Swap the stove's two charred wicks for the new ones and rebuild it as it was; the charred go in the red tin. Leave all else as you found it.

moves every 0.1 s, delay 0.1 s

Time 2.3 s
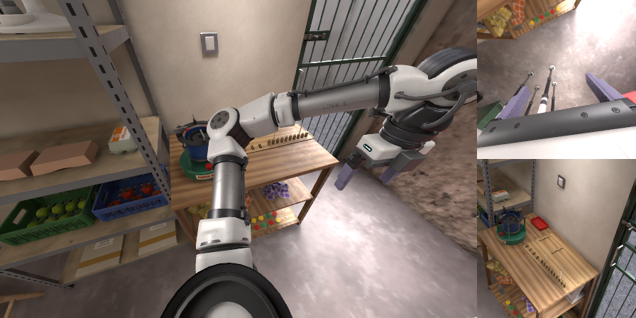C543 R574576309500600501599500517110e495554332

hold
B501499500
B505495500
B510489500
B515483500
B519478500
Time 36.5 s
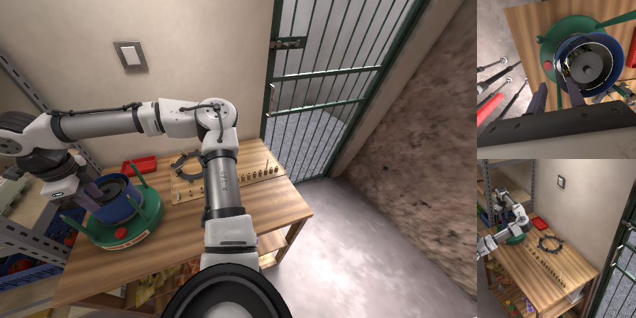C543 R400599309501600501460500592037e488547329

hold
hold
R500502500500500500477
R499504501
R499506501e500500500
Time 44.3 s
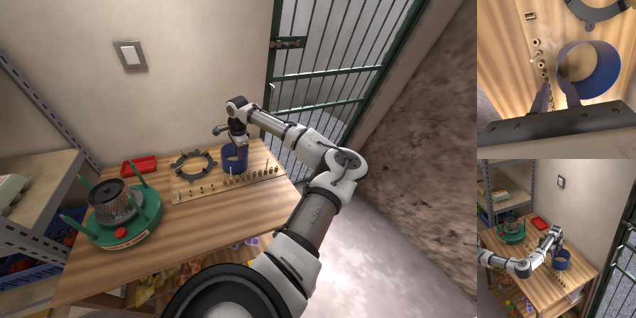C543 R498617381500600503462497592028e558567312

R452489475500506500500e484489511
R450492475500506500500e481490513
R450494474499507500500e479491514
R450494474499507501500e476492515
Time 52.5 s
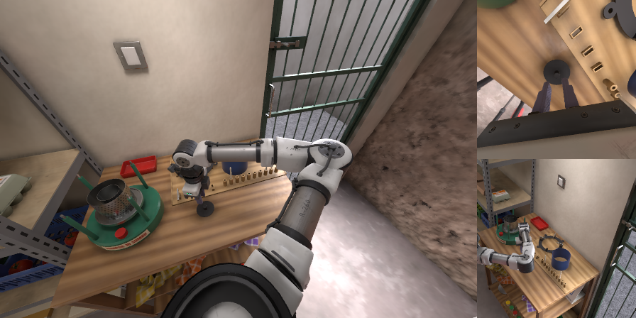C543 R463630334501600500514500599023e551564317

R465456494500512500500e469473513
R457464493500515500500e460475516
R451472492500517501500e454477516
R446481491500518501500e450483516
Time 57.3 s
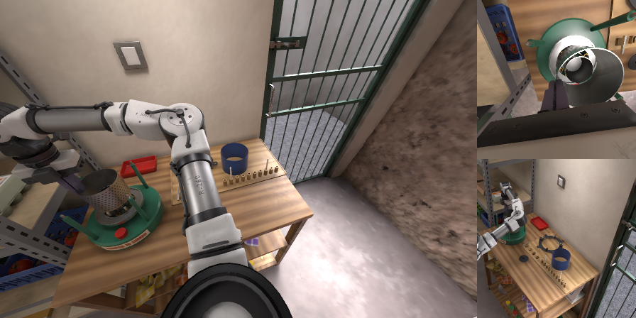C543 R381597319500600499592500540002e470549326

R521450504e516477495
R532457506e527480498
R544473508e540487503
R551488509e549494506
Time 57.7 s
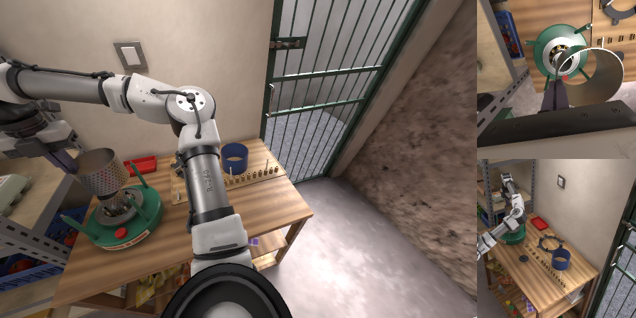C543 R391577321500600500592500540002e477539324

R554502510e553500507
R555511510e554505505
R554516510e554509503
R554517510e553512501
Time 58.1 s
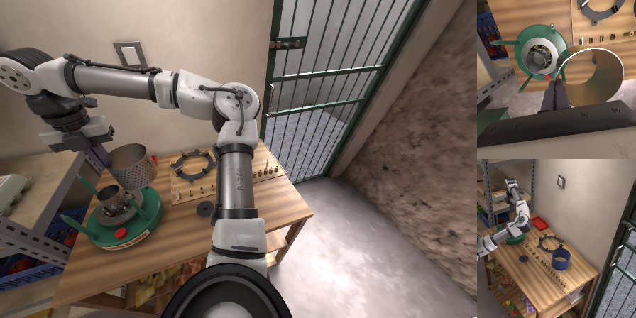C543 R413579325500600500592500540002e498538326

R554517510e553513498
R554517509e552514494
R553517509e551515491
R553517509e550516488
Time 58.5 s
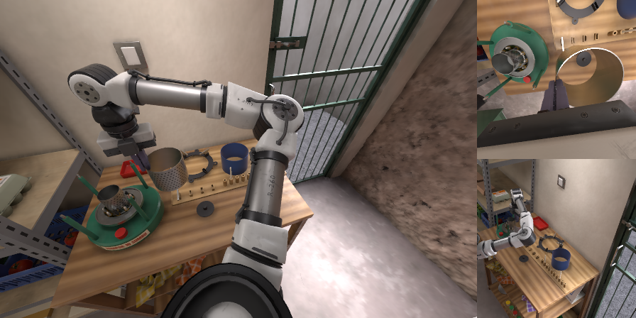C543 R435586329500600500592500540002e521544325

R553516510e549517485
R554516510e547517481
R554516509e546519478
R553516509e544520476
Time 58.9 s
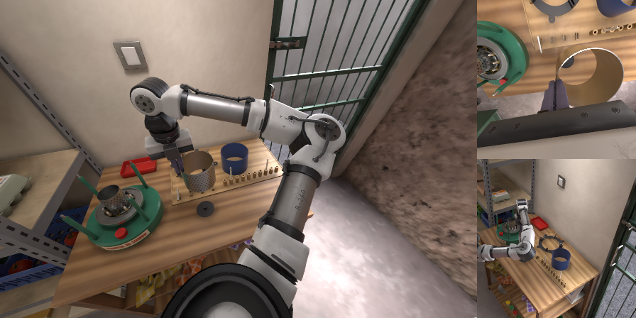C543 R457593334500600500592500540002e542551319

R553516510500500499500e542510470
R553516510e539499464
R554516509e537504463
R554516509e533513466
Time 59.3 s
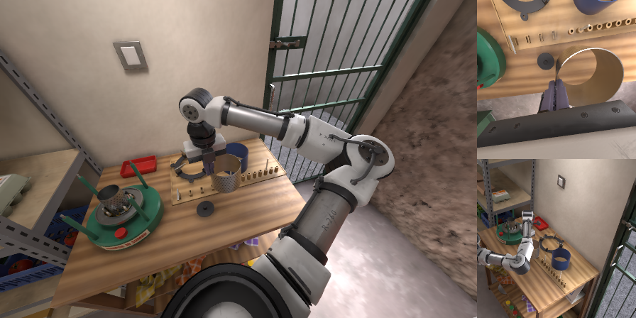C543 R479600338500600500592500540002e560556307

R553518509e530520468
R552519509e526520469
R546527508e520520473
R537536506
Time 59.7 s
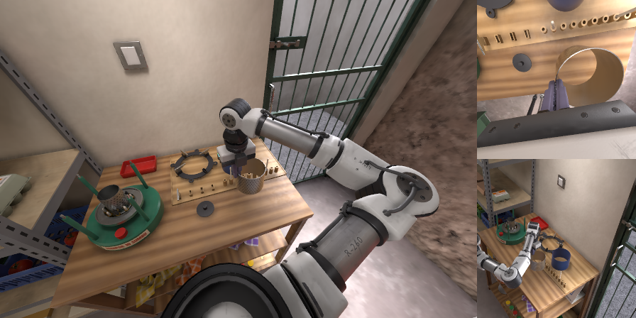C543 R501607342500600500592500540002e573564293

R523546504500500499500
R511550502
R503545500e502520498
R500534500
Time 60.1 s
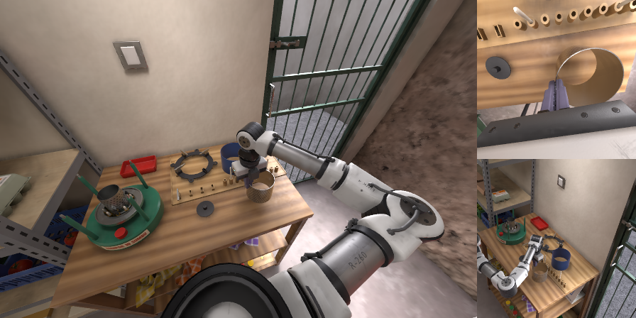C543 R509626343500600500592500540002e579574286

R499521500500500500500
R500513500
hold
R500501500
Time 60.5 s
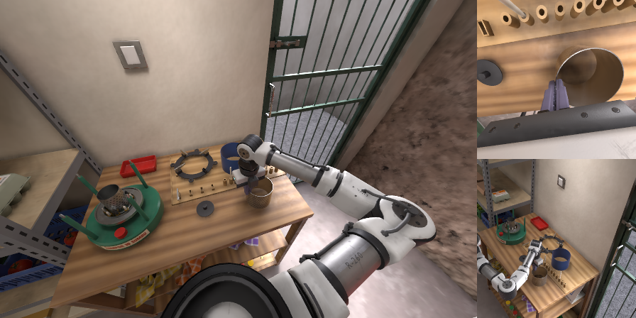C543 R509635343500600500592500540002e579579286

hold
hold
R500500500500500500511
hold
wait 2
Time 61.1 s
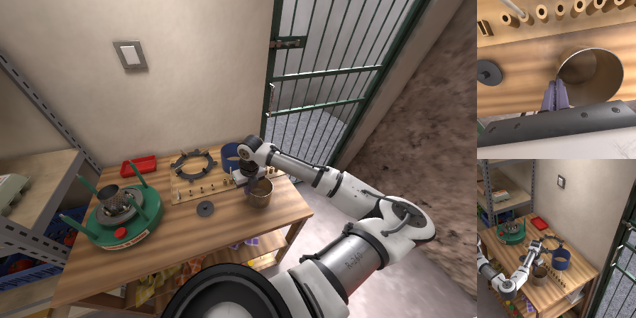C543 R509635343500600500592500540007e579579286

hold
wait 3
R500491500500500500540
R500480500500500500540
R498466500500500500540
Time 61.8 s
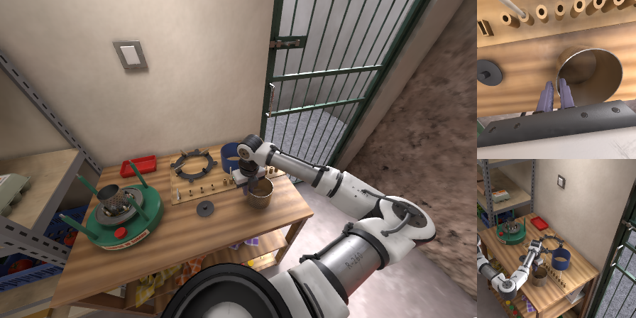C543 R509634343500600500592500540013e579579286

R493459499500501500540e496478506
R477462497500503500540e491476515
R461471494500505500540e483478526
R450483492500506500540e477483533
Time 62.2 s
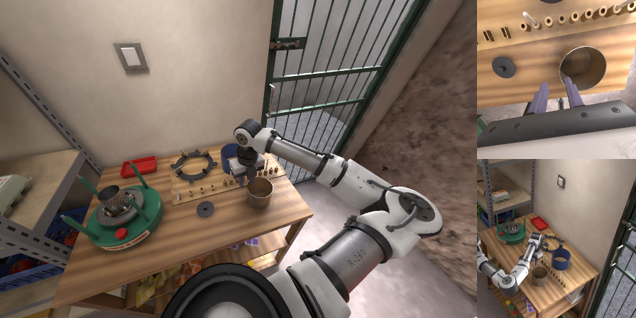C543 R505620343500600500592500538040e577572289

R447490492500507500528e472485536
R445494492500507500500e469487537
R444494492500507501500e466487536
R444494492500507501500e463487535
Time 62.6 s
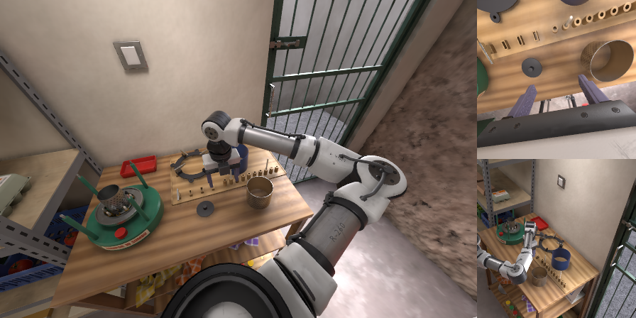C543 R484614339501600500596499529082e566564303

R445494491500507501500e460488533
R445494491500507500500e458488531
R445494491500507500500e454488529
R445494492500507501500e452487525
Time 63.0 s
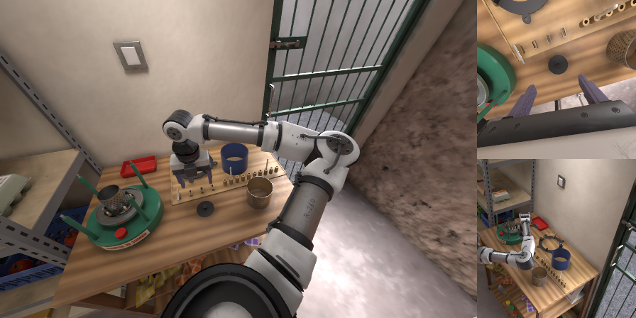C543 R461611335501600500598500519082e549559317

R445494492500507501500
R445494492500507501500
R445494491500507500500
R445494491501507500500e447490512
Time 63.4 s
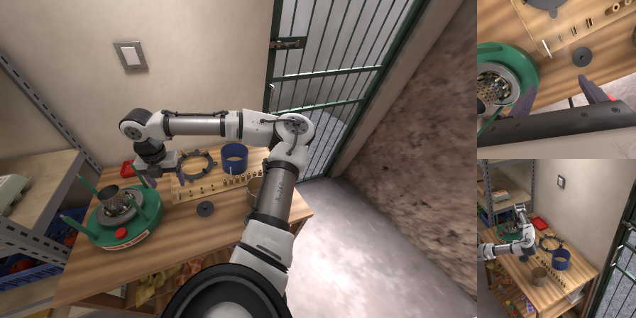C543 R438609332500600499600500509082e528554327

R445494492501507501500e447490508
R445494492500507501500e447492505
R446494492500507501500
R448494492500507501500
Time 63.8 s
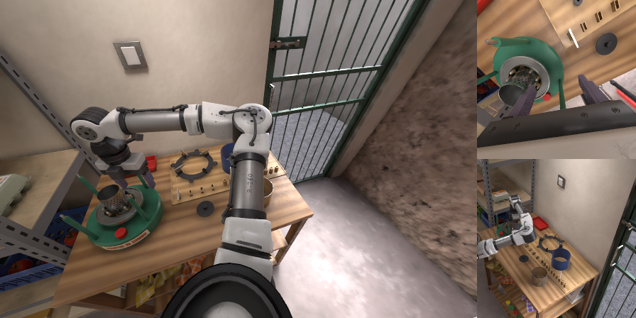C543 R415606328501600499600499499082e505551331

R452495492501506501500
R463496494501504500500e464498496
R476497496500503500500e476497496
R489498499
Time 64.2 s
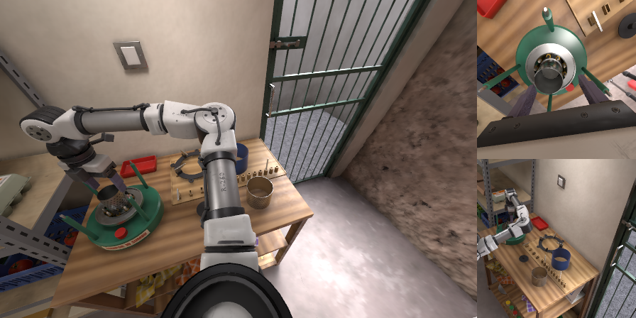C543 R396604325500600500600500490082e486550330

hold
R500500500
hold
R500501500
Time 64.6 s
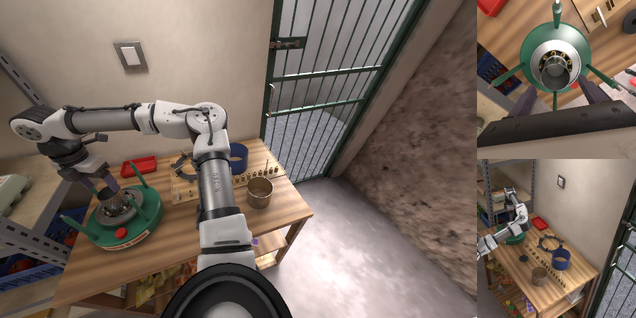C543 R393604324500600499599500489082e483550330

R500507501
R500514502
R500520502
R500522501
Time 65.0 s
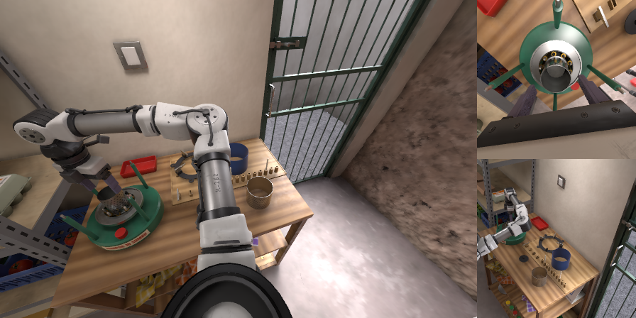C543 R393606325500600499599500489082e483551330

R500520500
R500515500e500504501
R500509500
hold
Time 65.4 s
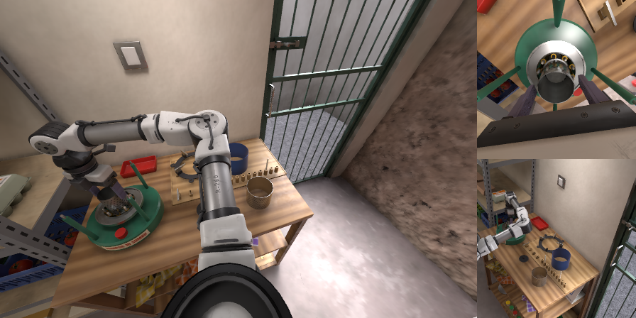C543 R393614325500600499599500489082e483555331

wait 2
R500500500500500500460
R500500500500500500460
R500500500500500500460
hold
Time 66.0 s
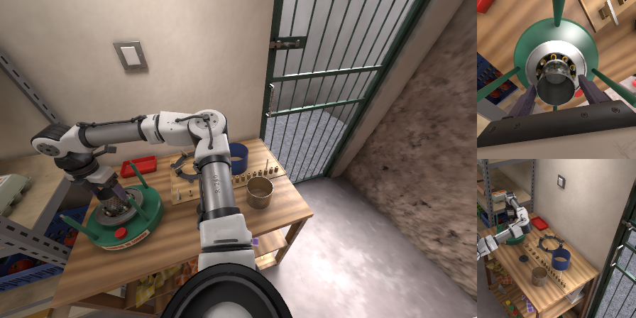C543 R393615325500600499599500489076e483555331

R500500500500500500460
R500500500500500500490
R500500500500500500490
R500500500500500500490
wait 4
R500491500
R500480500
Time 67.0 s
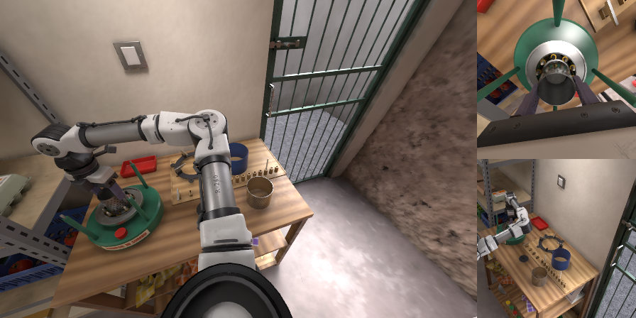C543 R393615325500600499599500489064e483555331

R500466500
R502456500e502479493
R508450500e507474492
R517449498
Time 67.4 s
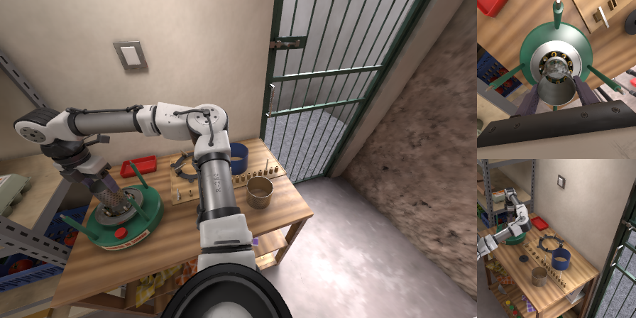C543 R393603325500600499599500489064e483549329

R528455497
R537463496
R546473496e543486495
R551483495e549490494
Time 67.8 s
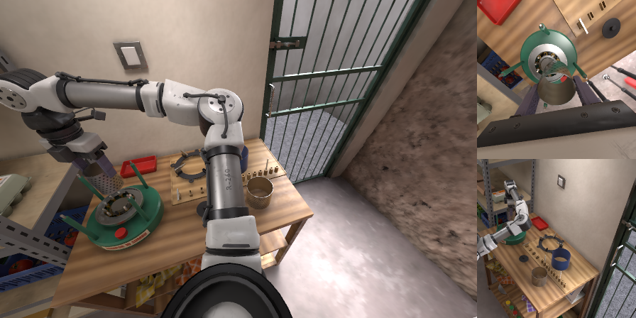C543 R404584324500600500599500489064e493541327

R554493495e552497494
R554501495e553504494
R552513495e552510494
R548524495
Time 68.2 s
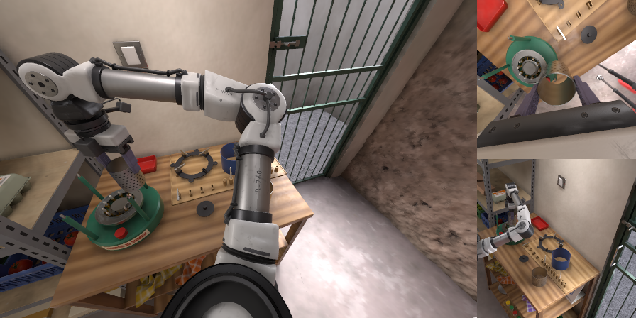C543 R425579322500600500599500489064e514539325

R537537496
R525547497
R514553499
R506554500e509524505
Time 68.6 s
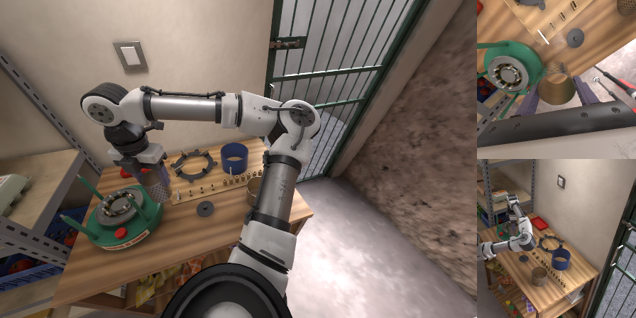C543 R441594320500600500599500489064e530547324

R502555499e505520505
R500555499
R500554500
R500551500
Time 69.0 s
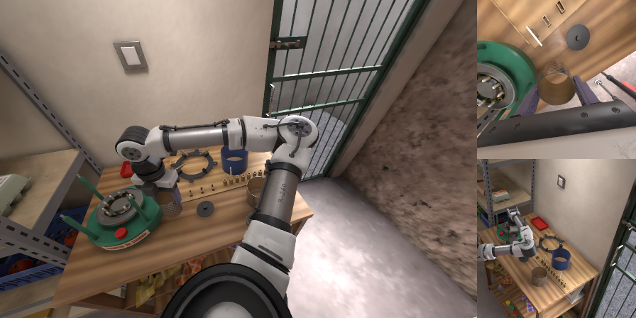C543 R443617320500600499599499488064e533557326

R500543500
R500533499e499513503
R500521500
R500512500
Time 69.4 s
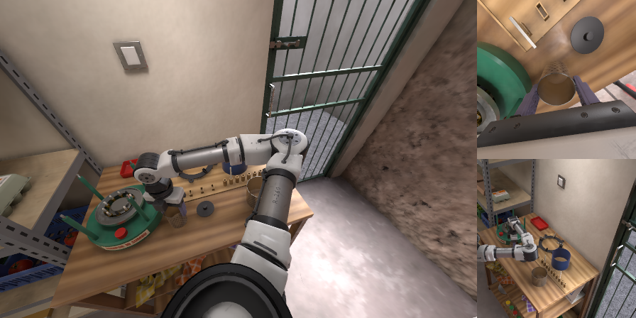C543 R442635320500600499599500488064e532566328

R500505500
hold
hold
R500500500500500500512
hold
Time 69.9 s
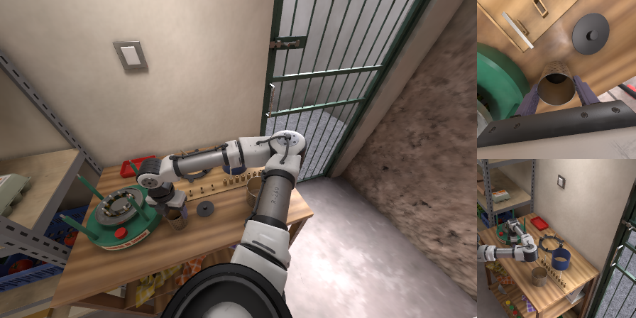C543 R443638320500600500599500488064e532567329

hold
hold
hold
hold
hold
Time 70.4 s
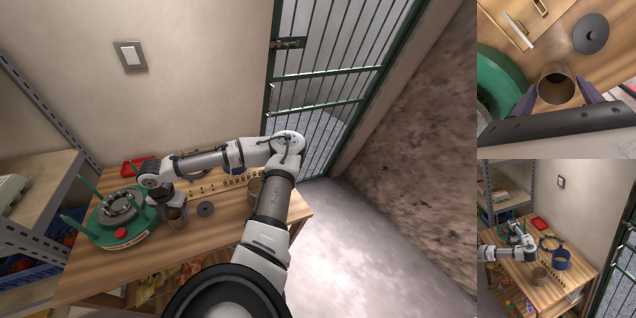C543 R442638320500600500599500488076e532568329

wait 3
R500498500
R500493501
R500487501
R500485500
R500486500
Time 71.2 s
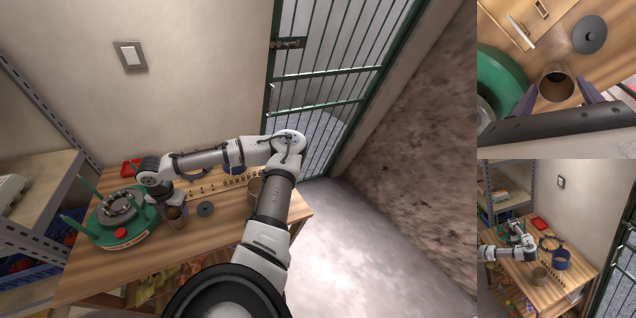C543 R443636320500600499599500488076e532566328

R500491499
hold
R500500500
hold
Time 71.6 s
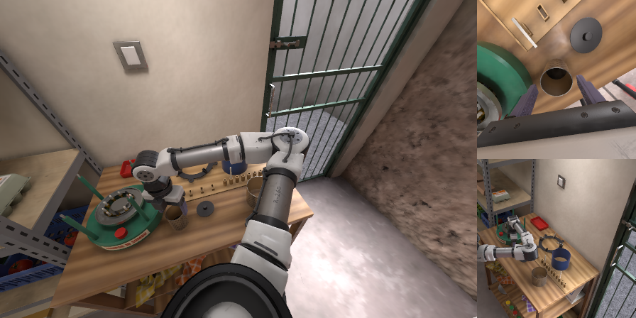C543 R443632320500600500599500489076e532565328

hold
hold
R500491500500500500460
R499480500500500500460
R496466500500502500460e498480497
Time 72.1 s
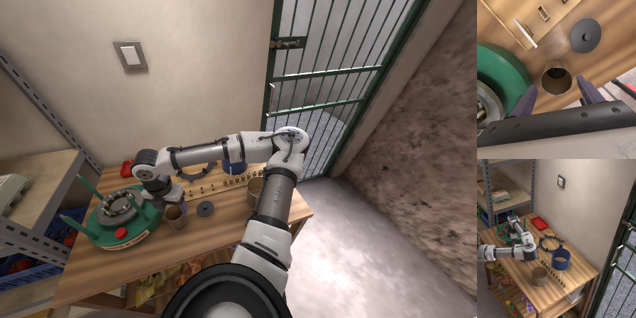C543 R443629320500600499599500489076e532564328

R492456499500504500500
R485450498500508500460
R477451497500512500468
R470456497500516500500e470471501
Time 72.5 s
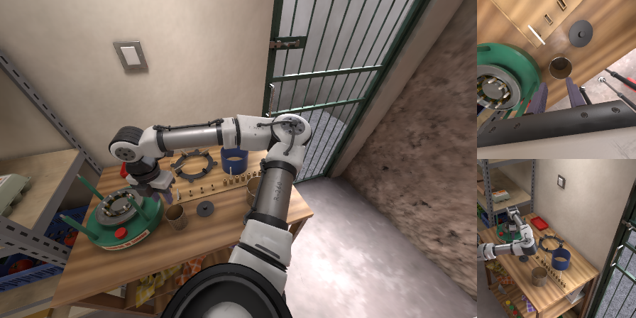C543 R438611320500600500598500480036e529555327

R466463496500519500500e465480504
R464471496500520501500e462493507
R464478496500520500500
R464482496500519500500
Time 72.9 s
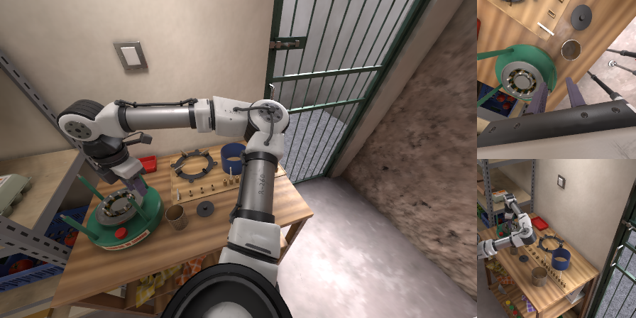C543 R424597318500600499589500455031e515548328

R464484495501519501500
R464490496501519501500e464498501
R464498496500520501500e463506503
R465512496500519500500
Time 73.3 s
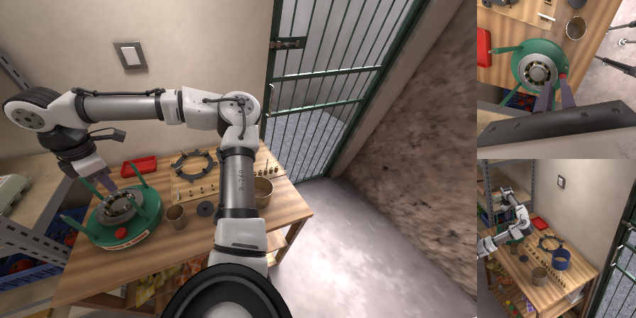C543 R409591316500600500574500432016e500543329

R468524496500517500500
R477537497500512501500
R487543499500507501500
R496537500e496513504
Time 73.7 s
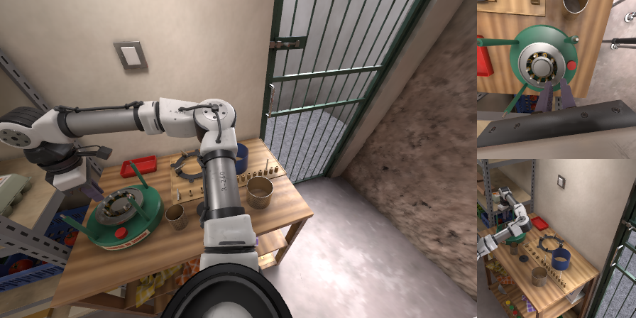C543 R398603314500600499557499418016e487548330

R499525500501501500500
R500512500
hold
hold
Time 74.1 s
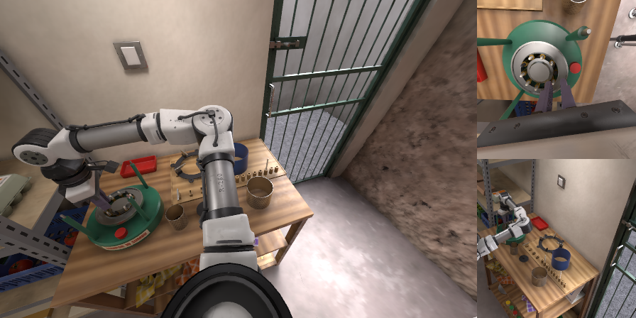C543 R397612314500600500556500417016e486552331

R501500500
R500502500
R500509500
R501517501
R501526501
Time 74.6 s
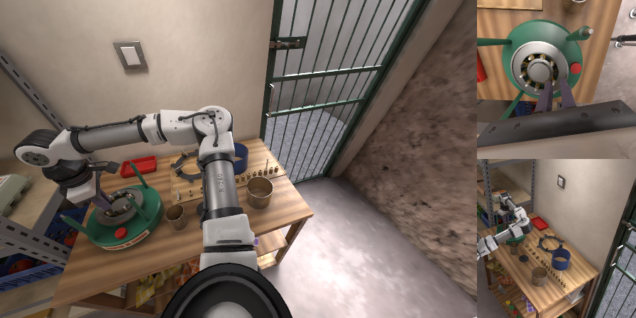C543 R397613315500600500556500417016e486553331

R501529501
R500527500
R500520500e500508502
R500511500e500504501
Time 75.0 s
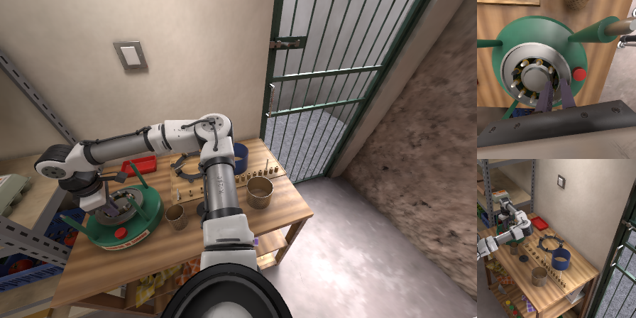C543 R397624315500600500556500417016e486559333

R500504500e501499500
Re501500500
hold
R500500500500500500484
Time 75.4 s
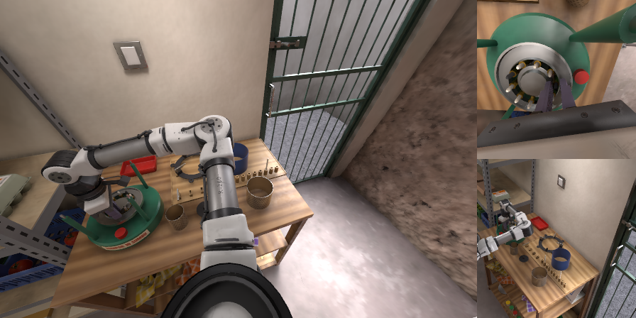C543 R397627315500600500556500417016e485559333

hold
hold
hold
hold
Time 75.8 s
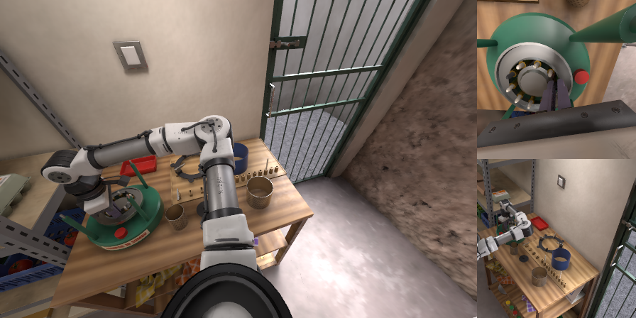C543 R397627315500600500556500417006e485559333

hold
R500491500
R500481500
R500466500
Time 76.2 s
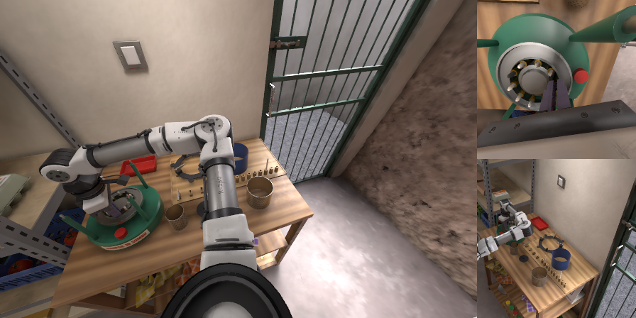C543 R397624315500600500556500417005e486559333

R500456500e503479495
R500449500e502474493
R500447501e502475492
R498447505499501502500e503480493
